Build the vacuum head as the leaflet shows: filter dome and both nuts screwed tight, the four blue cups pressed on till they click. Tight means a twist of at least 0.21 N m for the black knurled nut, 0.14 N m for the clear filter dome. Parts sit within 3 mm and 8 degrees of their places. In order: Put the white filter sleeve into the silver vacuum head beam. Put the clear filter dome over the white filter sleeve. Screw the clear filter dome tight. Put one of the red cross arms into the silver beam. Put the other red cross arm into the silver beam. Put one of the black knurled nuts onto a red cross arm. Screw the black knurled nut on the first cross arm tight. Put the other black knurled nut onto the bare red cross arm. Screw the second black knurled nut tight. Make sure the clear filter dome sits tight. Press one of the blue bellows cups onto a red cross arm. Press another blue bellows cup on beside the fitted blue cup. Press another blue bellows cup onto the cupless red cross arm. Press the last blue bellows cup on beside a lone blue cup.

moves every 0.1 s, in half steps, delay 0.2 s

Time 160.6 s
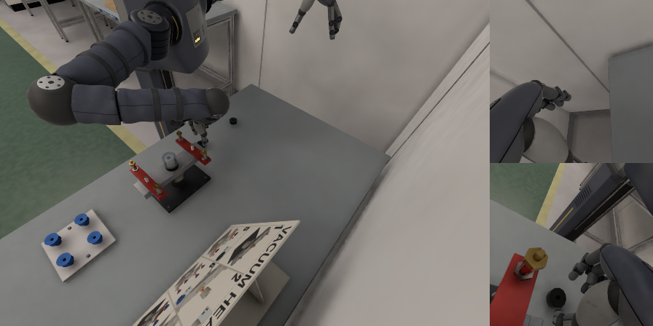C552 R467636383500600499442501581030t515515625i516577625m506543574r490540566l478539559e413570340 L553568429500600500403500523096t515512623i521394624m504394625r487393622l472396602e535540513

R498510502
R498510500
R500510500
R500510500
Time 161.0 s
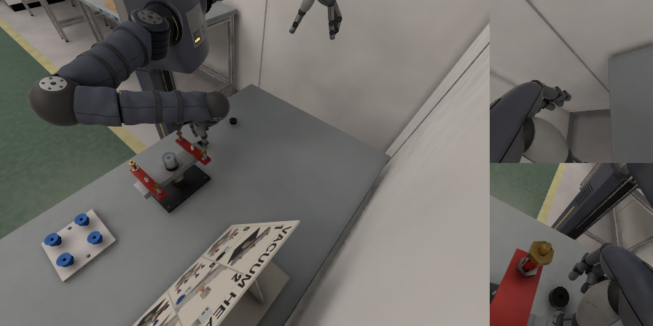C552 R467638383500600499442501581030t515515625i516577625m506543574r490540566l478539559e414570340 L553568429500600500403500523096t515512623i521394624m504394625r487393622l472396602e535540513

R498510500
R498510502
R500512502
R500512500
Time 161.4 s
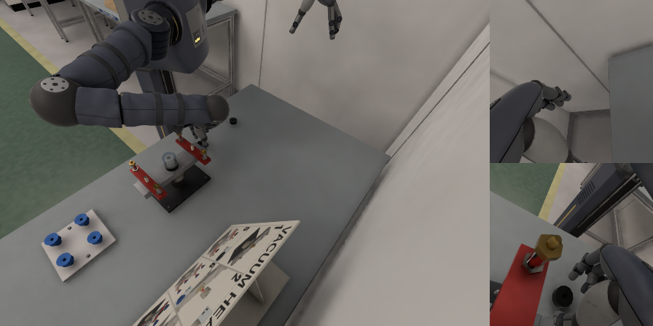C552 R467640383500600499442501581030t515515625i516577625m506543574r490540566l478539559e414570340 L553568429500600500403500523096t515512623i521394624m504394625r487393622l472396602e535540513

R500508500
hold
R500500500
hold
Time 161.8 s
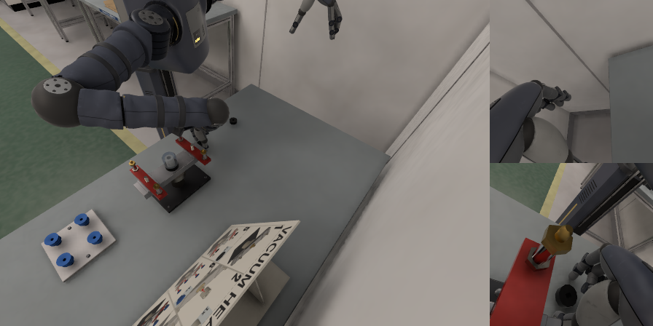C552 R467642383500600500442501581030t515515625i516577625m506543574r490540566l478539559e415571340 L553568429500600500403500523096t515512623i521394624m504394625r487393622l472396602e535540513

hold
Rt500505500i500495500
R502500500
Rt500505500
Rt500505500i500495500
R500500500i499495500
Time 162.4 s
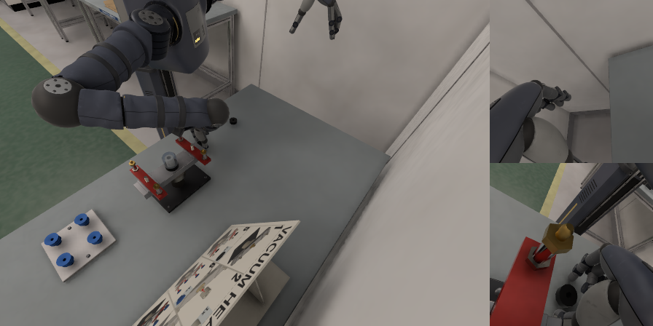C552 R467643383500600499442501581024t515519625i516573625m506543574r490540566l478539559e415571340 L553568429500600500403500523096t515512623i521394624m504394625r487393622l472396602e535540513

Rt499505500i499495500
Rt500505500i500495500
Rt500505500i500494500
Rt500505500i500494500
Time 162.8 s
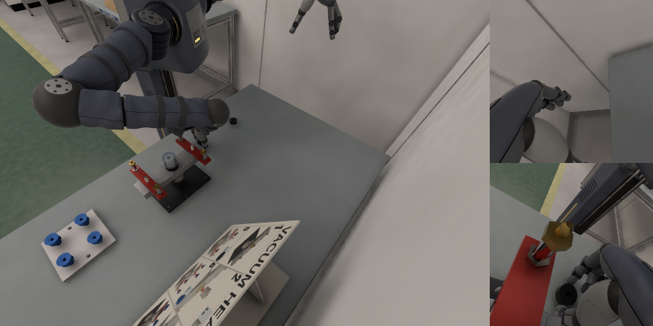C552 R467643383500600499442501581017t515524625i515568626m506543574r490540566l478539559e415571340 L553568429500600500403500523096t515512623i521394624m504394625r487393622l472396602e535540513

Rt500503499i500497499
Rt501507498i501493498m500500499r500500499l501500499
Rt501511497i502489497m500500497r500500497l501500497
Rt501512497i502489497
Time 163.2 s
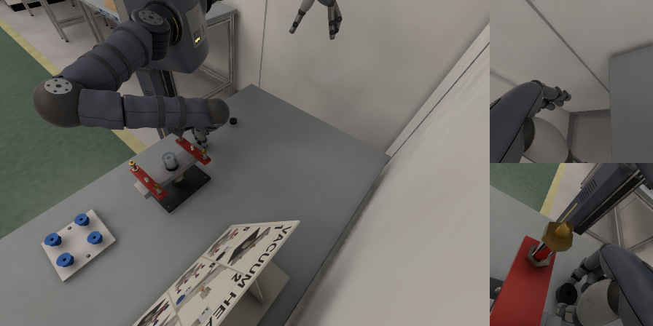C552 R467643383500600499442501581014t515526625i515566626m506543574r490540566l478539559e415571340 L553568429500600500403500523096t515512623i521394624m504394625r487393622l472396602e535540513

Rt500513497i501488497m500500497r500500497
R500498500m500500497r500500497l501500498
R500490500t501512497m500500497l501501498
R500480500m500500497r500500497l500500498
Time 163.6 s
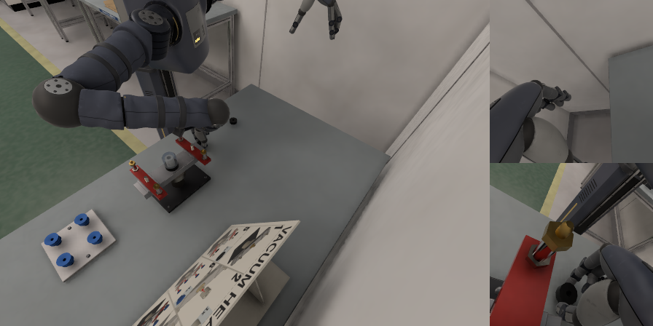C552 R467643383500600499442501581012t515527624i515565626m506543571r490540563l479540556e415571340 L553568429500600500403500523096t515512623i521394624m504394625r487393622l472396602e535540513

R500468500m500500497r500501497l500500498
R500456500
R500446500m500500497r500501498l500501498e486500501
R498438502e486502501
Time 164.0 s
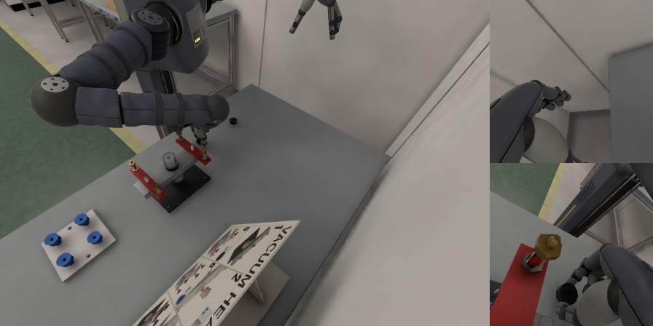C552 R467637382501600499442501581012t515527624i515565626m506544567r490540559l479540554e413570340 L553568429500600500403500523096t515512623i521394624m504394625r487393622l472396602e535540513

R500436500m500500497r500501498l500501498e490502501
R500438500
R498440498
R498438498t500512497m500502499r499501499l500501499
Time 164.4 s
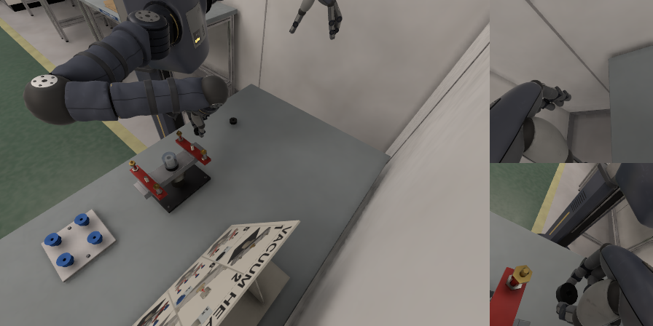C552 R467624382501600499442501581012t515528624i515565626m506544564r490541557l478541552e411570341 L553568429500600500403500523096t515512623i521394624m504394625r487393622l472396602e535540513

R500438498
R502440498
R502448496500506500500
R501462492500514500500
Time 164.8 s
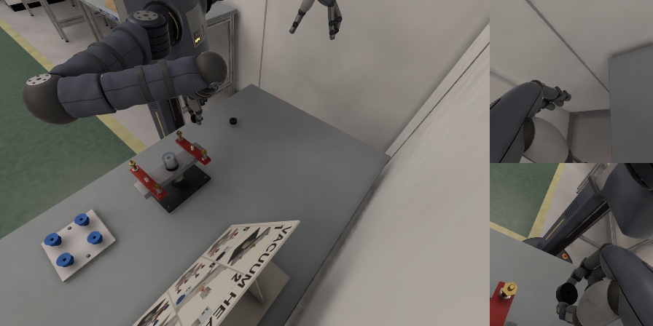C552 R467610382501600499442501581013t515528624i515565626m506545562r490542556l478542551e411570341 L553568429500600500403500523096t515512623i521394624m504394625r487393622l472396602e535540513

R499482484502522502500
R500496476502528500500
R500502472500532500500
R500500470500532500500
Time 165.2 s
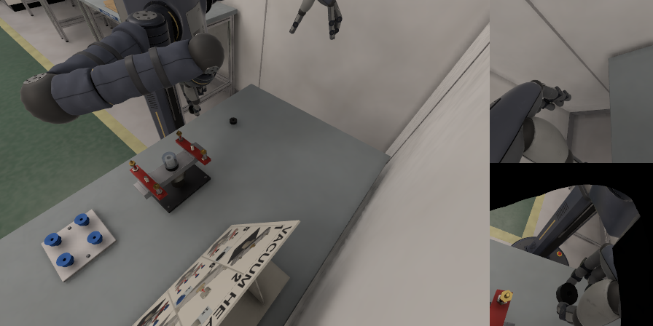C552 R467603379500600500452500588013t515528624i515565626m506545562r490542556l478542550e407569342 L553568429500600500403500523096t515512623i521394624m504394625r487393622l472396602e535540513

R500500472500532500500
R498500472498532500500
R498500472498532500500e469502514
R500500472500532500500e473508512
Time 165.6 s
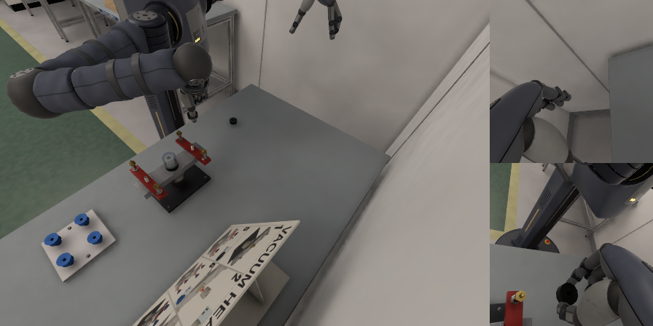C552 R467603373500600500475500597013t515528624i515565626m506545562r490542556l478542550e400568345 L553568429500600500403500523096t515512623i521394624m504394625r487393622l472396602e535540513

R500500472500532500500e473500514
R500502472500532500500e473498514
R500502472500530500500
R502500470498530498500
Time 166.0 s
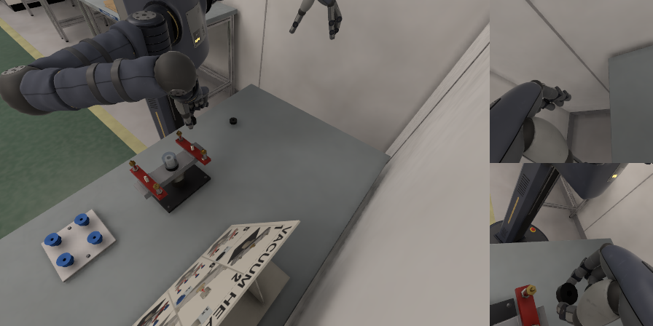C552 R467603366500600500500500600013t515528624i515565626m506545562r490542556l478542550e394569348 L553568429500600500403500523096t515512623i521394624m504394625r487393622l472396602e535540513

R500500470498532498500
R500502472500532500500i502487496r500501500
R502508480500524500500
R501514488500514500500
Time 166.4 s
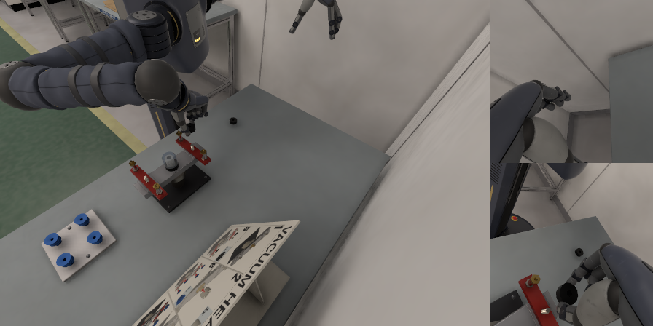C552 R467604360501600499524500597013t515528624i515565626m506545562r490542556l478542550e389568351 L553568429500600500403500523096t515512623i521394624m504394625r487393622l472396602e535540513

R500516494500506500500
R500516498
R498510502
hold
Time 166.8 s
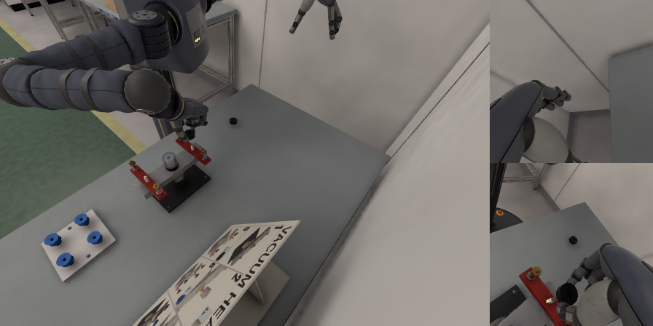C552 R468607357501600500533500594013t515527624i515565625m506545562r490543556l478542550e388568352 L553568429500600500403500523096t515512623i521394624m504394625r487393622l472396602e535540513

hold
hold
R502502500
R502506500
R502508500
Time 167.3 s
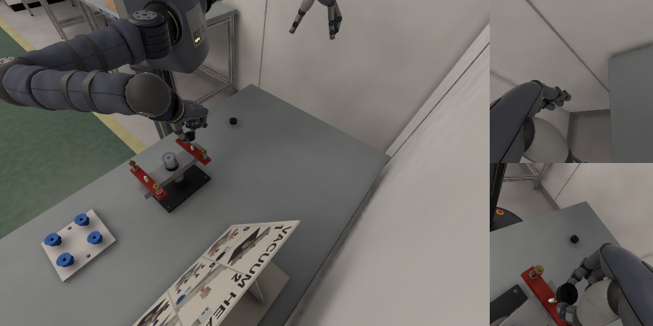C552 R467608357501600500533500594013t515527624i515565625m506545562r490543556l478542550e388568353 L553568429500600500403500523096t515512623i521394624m504394625r487393622l472396602e535540513

R500508500
R500508500
R500510500
R500510500
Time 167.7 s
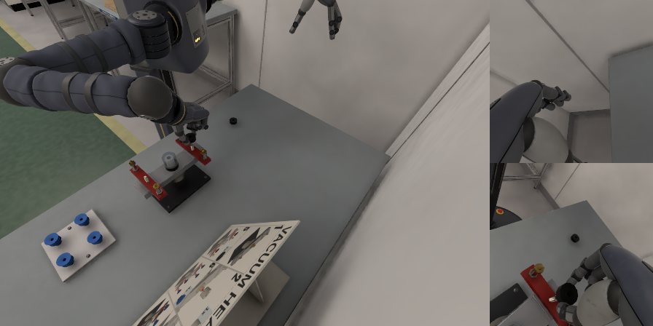C552 R468610357501600500533500594013t515527624i515565625m506545562r490543556l478542550e388568352 L553568429500600500403500523096t515512623i521394624m504394625r487393622l472396602e535540513

R500508500
R500506500
R500504502
hold
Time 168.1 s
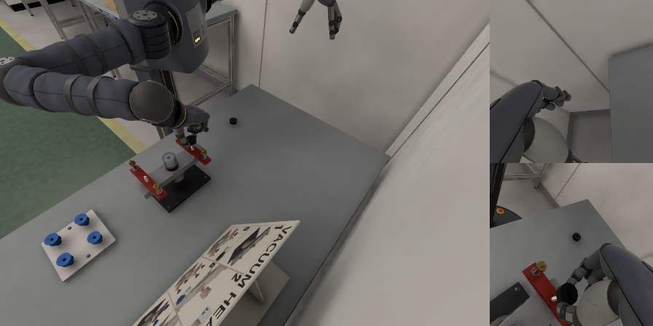C552 R468612357501600500533500594013t515527624i515565625m506545562r490543556l478542550e388568353 L553568429500600500403500523096t515512623i521394624m504394625r487393622l472396602e535540513

R498502500
hold
R500502500
R500502500
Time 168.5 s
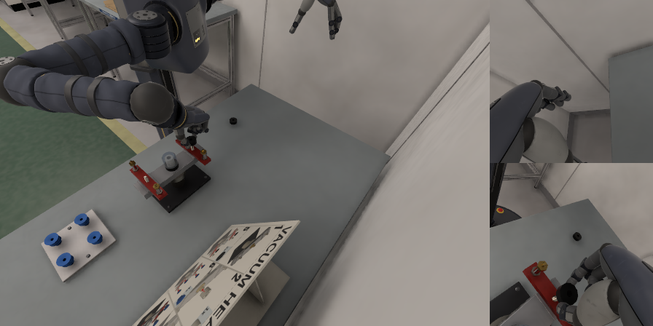C552 R467612357501600500533500594013t515527624i515565625m506545562r490543556l478542550e387568353 L553568429500600500403500523096t515512623i521394624m504394625r487393622l472396602e535540513

hold
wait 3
R500500500
R500502500
hold
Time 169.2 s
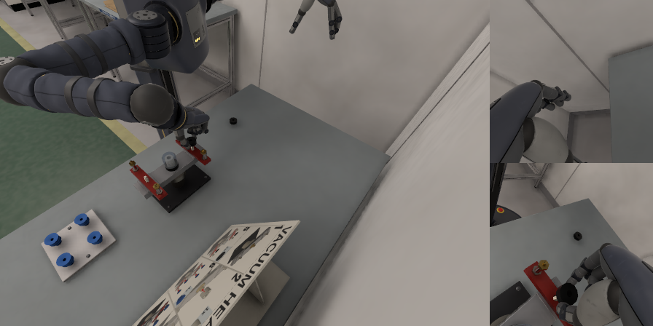C552 R467613357501600500533500594013t515527624i515565625m506545562r490543556l478542550e387568353 L553568429500600500403500523096t515512623i521394624m504394625r487393622l472396602e535540513

R500502502
R500502502
hold
R500502500
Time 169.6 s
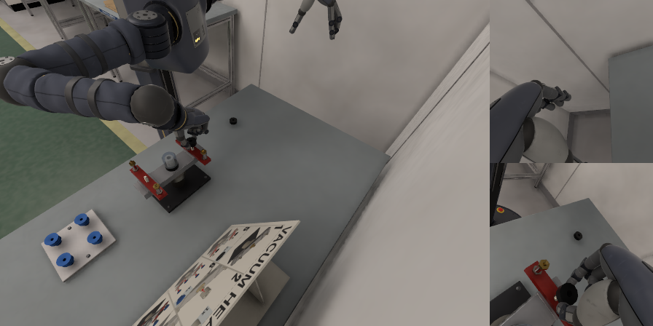C552 R467613357501600500533500594013t515527624i515565625m506545562r490543556l478542550e387568353 L553568429500600500403500523096t515512623i521394624m504394625r487393622l472396602e535540513

R500504500
R500504500
hold
R500502500
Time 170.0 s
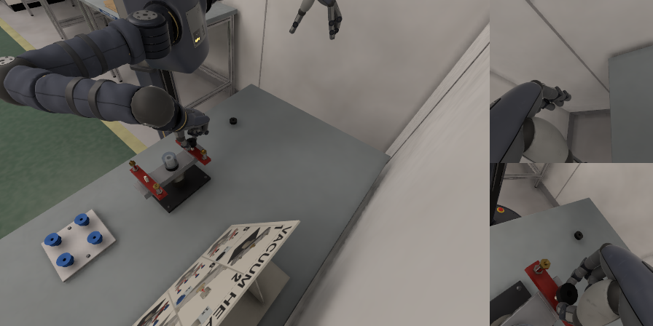C552 R467614357501600500533500594013t515527624i515565625m506545562r490543556l478542550e387568353 L553568429500600500403500523096t515512623i521394624m504394625r487393622l472396602e535540513

hold
hold
R500502500
hold
R500502500
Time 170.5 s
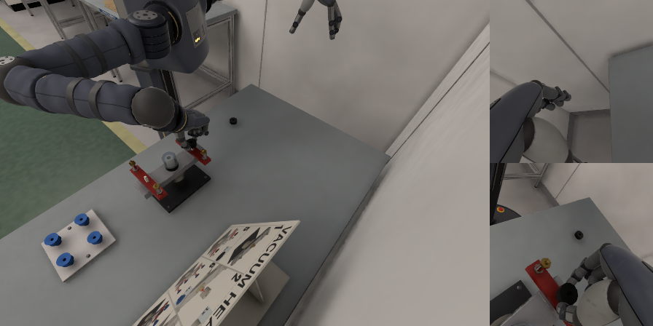C552 R467614357501600500533500594013t515527624i515565625m506545562r490543556l478542550e387568353 L553568429500600500403500523096t515512623i521394624m504394625r487393622l472396602e535540513

R500502500
R500502500
R500502500
R500502500
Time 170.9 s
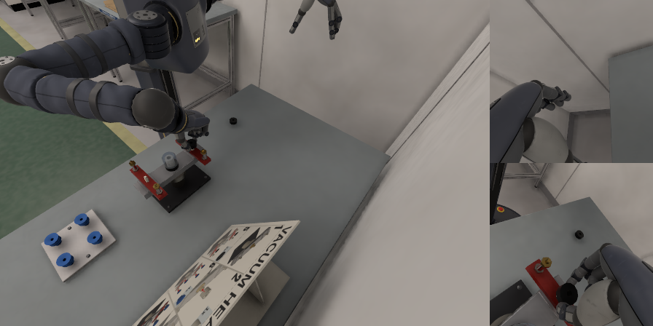C552 R467615357501600500533500594013t515527624i515565625m506545562r490543556l478542550e387568353 L553568429500600500403500523096t515512623i521394624m504394625r487393622l472396602e535540513

R500502500
R500504500
hold
R500502500
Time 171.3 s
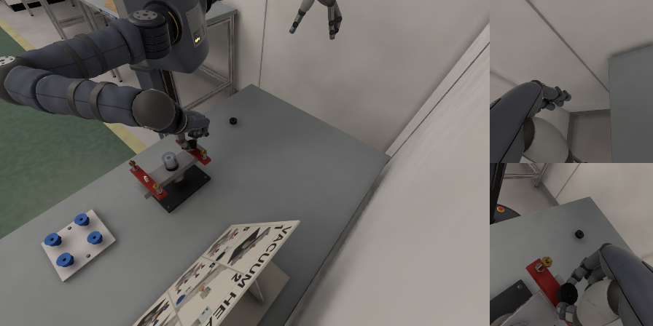C552 R467615357501600500533500594013t515527624i515565625m506545562r490543556l478542550e387568353 L553568429500600500403500523096t515512623i521394624m504394625r487393622l472396602e535540513

R500502502
hold
R498502500
hold
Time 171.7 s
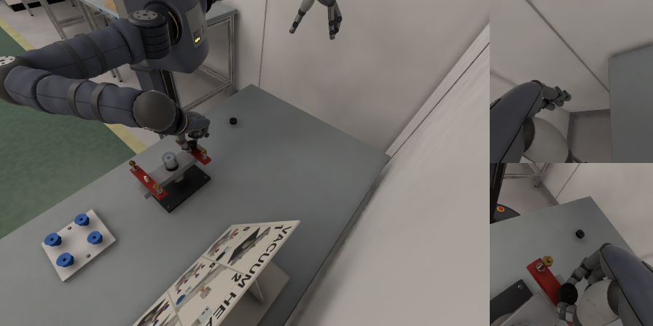C552 R467616357501600500533500594013t515527624i515565625m506545562r490543556l478542550e387568353 L553568429500600500403500523096t515512623i521394624m504394625r487393622l472396602e535540513

R500502500
hold
hold
hold
